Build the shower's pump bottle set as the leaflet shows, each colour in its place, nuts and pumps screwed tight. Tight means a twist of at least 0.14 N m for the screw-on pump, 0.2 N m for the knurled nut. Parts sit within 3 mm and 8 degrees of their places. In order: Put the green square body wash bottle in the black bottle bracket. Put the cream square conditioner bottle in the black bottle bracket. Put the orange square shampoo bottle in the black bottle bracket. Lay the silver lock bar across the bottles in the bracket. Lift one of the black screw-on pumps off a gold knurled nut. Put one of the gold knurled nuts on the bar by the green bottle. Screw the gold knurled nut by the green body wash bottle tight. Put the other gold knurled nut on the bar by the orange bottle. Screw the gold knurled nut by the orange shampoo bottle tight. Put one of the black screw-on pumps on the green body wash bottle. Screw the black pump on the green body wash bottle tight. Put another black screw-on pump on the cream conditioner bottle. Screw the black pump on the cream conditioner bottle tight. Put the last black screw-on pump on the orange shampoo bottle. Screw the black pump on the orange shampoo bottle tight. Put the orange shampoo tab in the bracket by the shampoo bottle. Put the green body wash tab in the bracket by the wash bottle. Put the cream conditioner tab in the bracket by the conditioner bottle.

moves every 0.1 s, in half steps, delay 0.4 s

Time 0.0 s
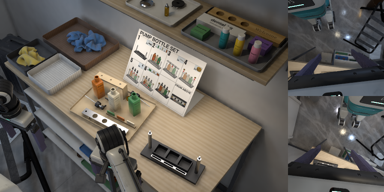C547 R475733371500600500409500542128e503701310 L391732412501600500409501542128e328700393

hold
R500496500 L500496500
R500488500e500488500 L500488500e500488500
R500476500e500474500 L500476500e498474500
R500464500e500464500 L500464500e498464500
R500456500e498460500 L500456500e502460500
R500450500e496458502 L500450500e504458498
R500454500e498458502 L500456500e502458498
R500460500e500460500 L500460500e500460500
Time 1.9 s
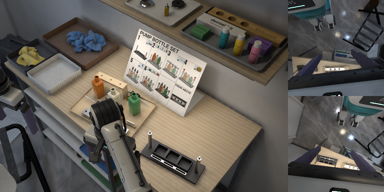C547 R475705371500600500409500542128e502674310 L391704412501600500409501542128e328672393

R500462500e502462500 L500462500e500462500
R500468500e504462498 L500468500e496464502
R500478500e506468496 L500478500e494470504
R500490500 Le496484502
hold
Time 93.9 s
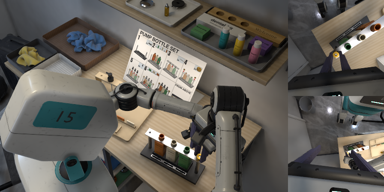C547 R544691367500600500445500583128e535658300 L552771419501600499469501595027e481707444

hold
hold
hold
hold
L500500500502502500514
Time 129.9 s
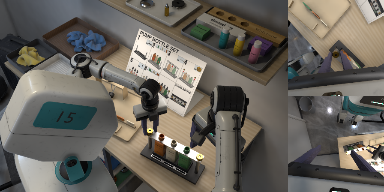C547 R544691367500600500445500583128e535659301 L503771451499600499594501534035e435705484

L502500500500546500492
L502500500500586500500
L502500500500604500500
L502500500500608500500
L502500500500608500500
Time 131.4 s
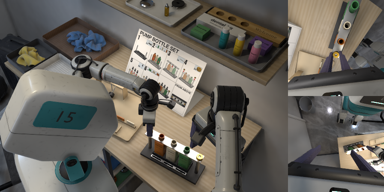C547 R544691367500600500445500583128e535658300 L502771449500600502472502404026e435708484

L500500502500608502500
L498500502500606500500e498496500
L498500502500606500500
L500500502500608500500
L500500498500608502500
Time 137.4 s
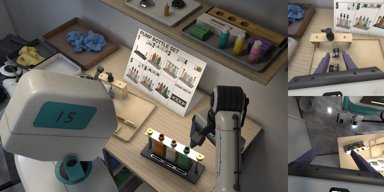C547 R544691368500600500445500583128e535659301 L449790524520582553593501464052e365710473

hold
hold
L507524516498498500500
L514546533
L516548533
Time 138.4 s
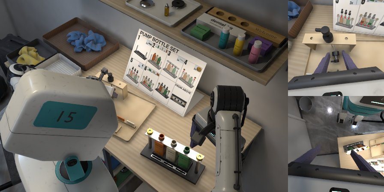C547 R544691368500600500445501583128e535659301 L452799530519583552594501465052e371712476

L500500500500500500474
hold
hold
hold
hold
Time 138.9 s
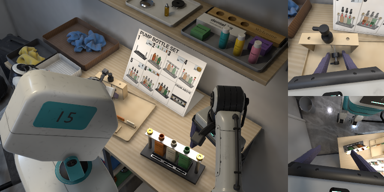C547 R544691367500600500445500583128e535659301 L453802532520583553594500465052e373713478

hold
L500500500500500500493
L500500500500500500504
hold
hold
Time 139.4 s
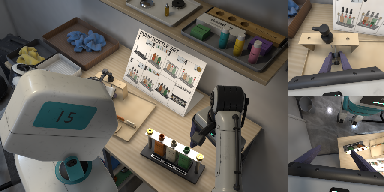C547 R544691367500600500445500583128e535659301 L453802532520583552594500465031e373713478

hold
hold
hold
L501474484
L502450466
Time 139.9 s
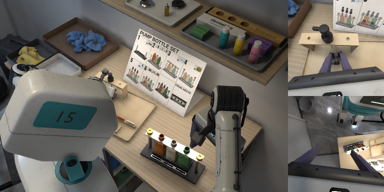C547 R544691367500600500445500583128e535659301 L453802532520583552594500465031e373713478

L495452448
L487468431
Re500498500 L480480419e465494474
L482482413498500500500
L510474412488496489500
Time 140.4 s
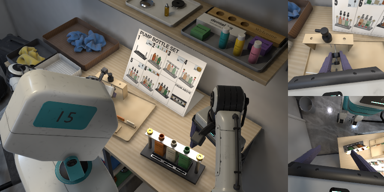C547 R544691367500600500445500583128e535659301 L452794525520583553594500465031e369711475

L540468414477492481500
L572460421465486472500
L592456428455482468500
L600452427451482468500
L602450423451482470500
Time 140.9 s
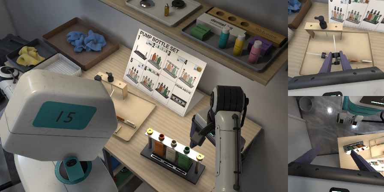C547 R544691367500600500445500583128e535658301 L453786501525585546594490468031e362710470

L596446421451482474500
L592444420449482476500
L596446423447482477500
L600446425445484481500
Re500500500 L600446423445486485500e569492527
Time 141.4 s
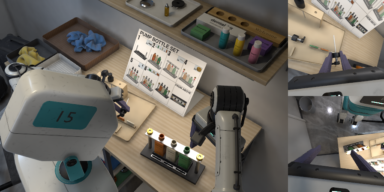C547 R544691367500600500445501583128e535658300 L479773480544589513590456498031e373711478

L598444421445486487500
L594442422444486491500
L594442422442488493500
L594442426442488495500
L593444430442490499500
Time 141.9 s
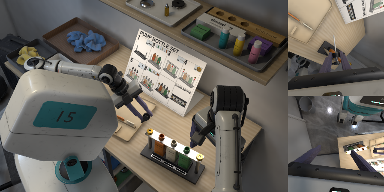C547 R544691368500600500445501583128e535658300 L503759460556580479581452533031e388710484

L591446430444494501500
L583452432448496503500e584516496
L563462447460496504500e564512493
L542476464472498503500e540512494
L523496477484500499500
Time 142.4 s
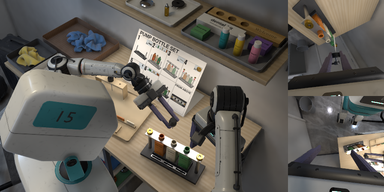C547 R544691367500600500445501583128e534658301 L529743439561558447575478563031e411711488

L511514486492500500500
L504522494
L502526498
L500520500
L500510500
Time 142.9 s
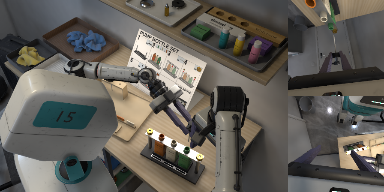C547 R544691367500600500445500583128e535658300 L542738427561542433574500567031e427716486

L498504500
hold
L500500500
hold
hold
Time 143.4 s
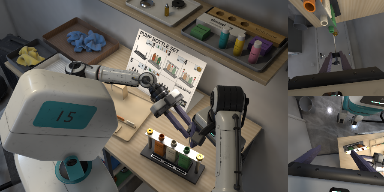C547 R544691367500600500445500583128e535658300 L542742426561542433574500567031e427718486

L498528494500502502500
L497560488502504506500
L498580490508502510500
L500588496515500515500
L500572498515500513500
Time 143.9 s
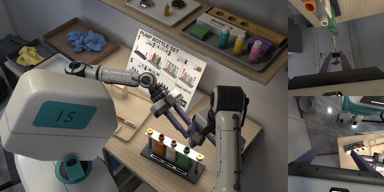C547 R544691367500600500445500583128e535658300 L542744426560542432575501567031e427719486

L500550498510500508500
L498528500
L498512500
hold
L500500500
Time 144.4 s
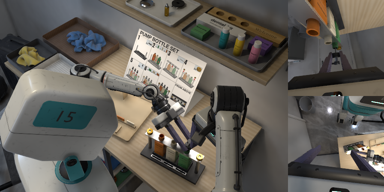C547 R544691367500600500445500583128e535658300 L542764424555554436575502566031e432721484

hold
hold
hold
L500502502504500502500
L502504502
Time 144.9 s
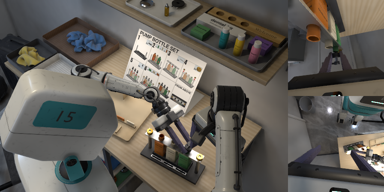C547 R544691367500600500445500583128e535658300 L542766424554555436575502566031e432722484

L502506502504500500500
L500508500
L498504502
L496502504
L496502506498500500500
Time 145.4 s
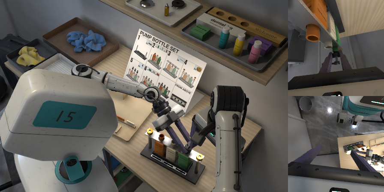C547 R544691367500600500445500583128e535658300 L542766425554557438575501566031e432721484

L496504506496500500500
L498506504494500496500
L498508502492500492500
L500510502490500492500
L500514502490500492500
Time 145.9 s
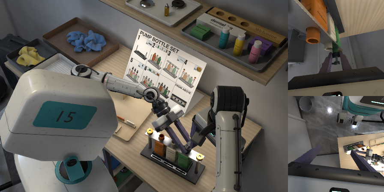C547 R544691367500600500445500583128e535658300 L542767425555555437575501566031e432722484

L500516502494500496500
L498520502
hold
hold
L500514504504482504500
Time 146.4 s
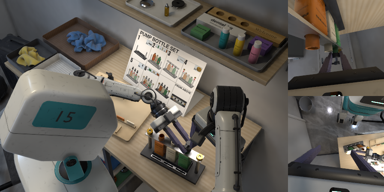C547 R544691367500600500445500583128e535658300 L542766425559543432575501566031e428729484

L500508506504466504500
L500500506504462502500
L500494502508490508500
L500486498515530517500
L500486494513542519500
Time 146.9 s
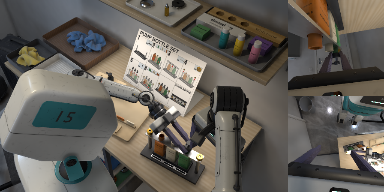C547 R544691367500600500445500583128e535658300 L542766426567545441566501575031e425725485

L498498494506524510500
L496506498
L496504502
hold
hold
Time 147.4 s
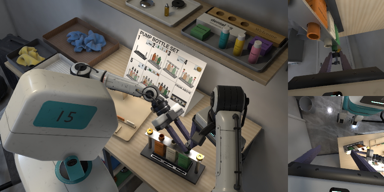C547 R544691367500600500445500583128e535658300 L542765425554556437575502566031e432719485

hold
hold
L498506502504496500500
L496508502
L496508504
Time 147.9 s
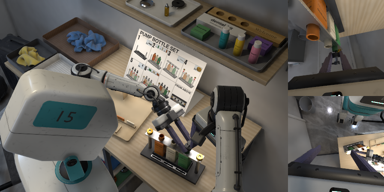C547 R544691367500600500445500583128e535658300 L542765425554556437575501566031e432720485

L498510504502498502500
L498508504
L496506504
L494506506500500502500
L492506508498500500500
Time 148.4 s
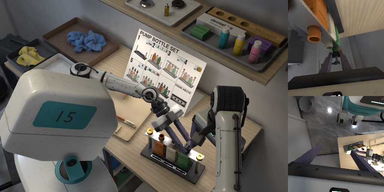C547 R544691367500600500445500583128e535658300 L542767425556557439574500568031e431719485

L494508506494500496500
L496510504490500494500
L498510502490500492500
L500506500490500490500
L500506500
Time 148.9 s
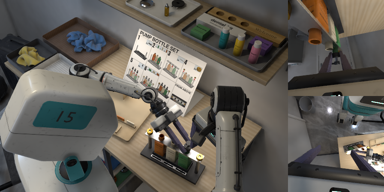C547 R544691367500600500445500583128e535658300 L541767426557553438573500568031e429722485

L500506500498500498500
hold
hold
L500504500500500500531
hold
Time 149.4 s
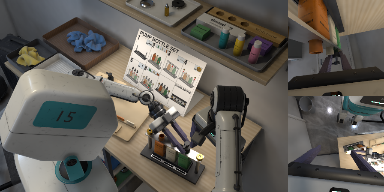C547 R544691367500600500445500583128e535658300 L541769426560546434574500568031e426728484

hold
hold
hold
hold
hold
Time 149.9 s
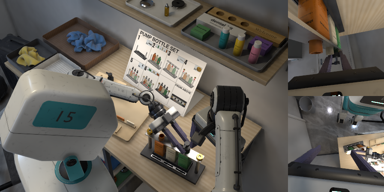C547 R544691367500600500445500583128e535658300 L541769426560546434574500568039e426728484

hold
hold
hold
L500486498532514500500
L502474498564530501495
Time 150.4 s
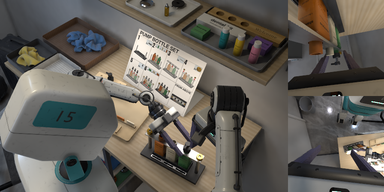C547 R544691367500600500445500583128e535658300 L541769426560545434574500568062e426728484

L504470500572538503500
L502472502570542507500
L500468502568546509500
L498464500563550513495
L496464502559554519500
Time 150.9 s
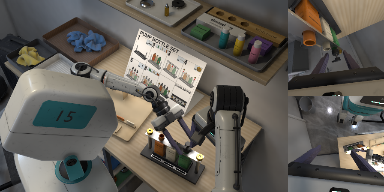C547 R544691367500600500445501583128e535658300 L541765425549568445585478548057e436714484

L496464504553554523500
L498466502545550522500
L498470502537546522500
L498478502527536519500
L498486502519526515500
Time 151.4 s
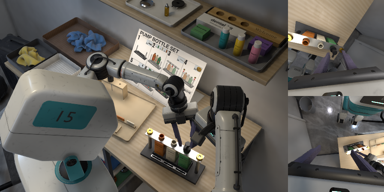C547 R544691367500600500445501583128e535658300 L541756426521595475597477493052e454697474

L498498502512516509500
L498510502506508504500
L498522502
L500530500
L500522500
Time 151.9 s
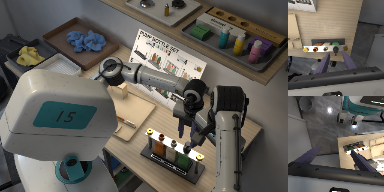C547 R544691367500600500445501583128e535658300 L540749426499600499589500455052e470687456

L500510500
hold
hold
hold
hold
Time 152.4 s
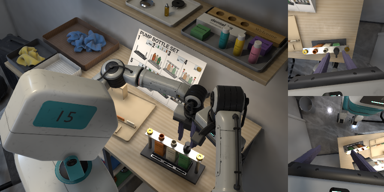C547 R544691367500600500445500583128e535658300 L540755427498600501589502454052e471689456

hold
L500514500500512498500
L502528500500524498500
L502536500498518500500
L500540500498508500500
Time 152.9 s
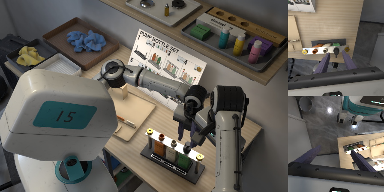C547 R544691367500600500445500583128e535658300 L540755427498600501589502454052e471689456

L500542500500504500500
L500538500
L500526498
L500514498
hold
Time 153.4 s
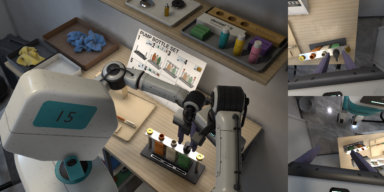C547 R544691367500600500445500583128e535658300 L540765426499600500582501442052e471694457

hold
L500500500500500500474
hold
hold
hold
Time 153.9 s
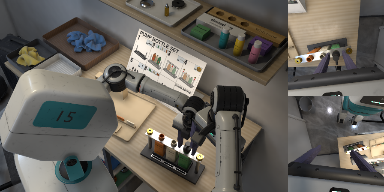C547 R544691367500600500445500583128e535658300 L540769426499600500582501442052e472696457

hold
hold
hold
L500500500500500500493
L500500500500500500504
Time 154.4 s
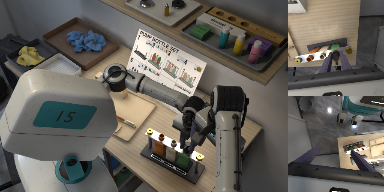C547 R544691367500600500445500583128e535658300 L540769426499600500582501442031e472696457

hold
hold
hold
hold
L500500500500472500500
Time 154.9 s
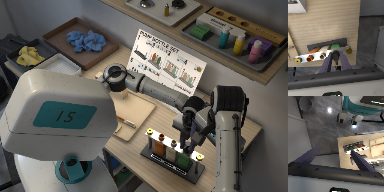C547 R544691367500600500445500583128e535658300 L540769426499600500582501442031e472696457

L502498500500446500500e496488498
L502498500500450500500
L500496500500460500500
L500492502500464500500
L500490502500474500500
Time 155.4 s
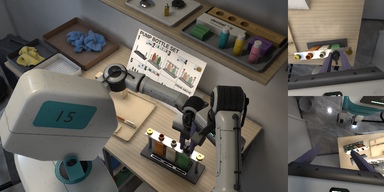C547 R544691367500600500445500583128e535658300 L541769426499600500591501460031e471695457

L502488502500516498500
L502490500500554498500
L498500500502544500500
L500502500502516502500
hold
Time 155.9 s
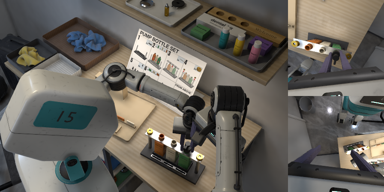C547 R544691367500600500445500583128e535658301 L541767427499600500597501476031e471694457

hold
hold
hold
L500500500498462498500
L500500500498428498500
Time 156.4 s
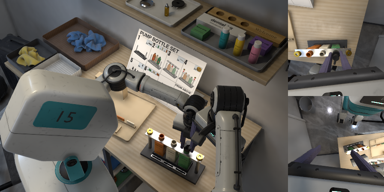C547 R544691367500600500445500583128e535658300 L541767426499600501591502457031e472694457

L500500500500448500500
hold
L500500500
hold
hold
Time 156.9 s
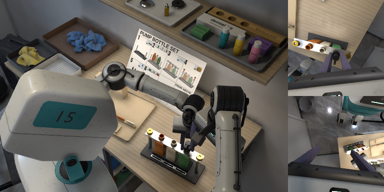C547 R544691367500600500445500583128e535658300 L541767426499600499600501490031e471694457

L500502500500498500500
hold
L500506500
L500510502
L500508502
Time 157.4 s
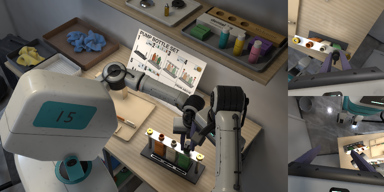C547 R544691367500600500445500583128e535658300 L541767426499600500600501491031e471694457

hold
hold
L500502500500548500500
L502502500500598500500
L502502500500614500500
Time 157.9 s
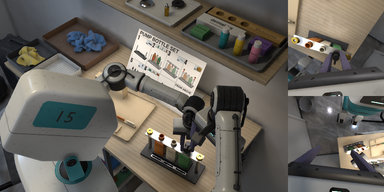C547 R544691367500600500445500583128e535658300 L541768427499600500600501492031e471694457

L500502498500614500500
L500502498500614498500
L500502500500614500500
L500502502500614500500
L500502502500616500500
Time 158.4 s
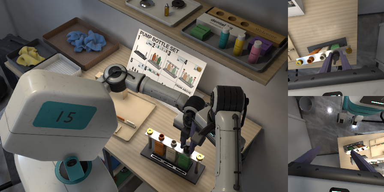C547 R544691367500600500445500583128e535658300 L541769426499600501563501422031e472697457

L500504502500616500500
L502504502502614500500
L502502502502614500500e504500496
L502502500502614500500
L502502500502614498500
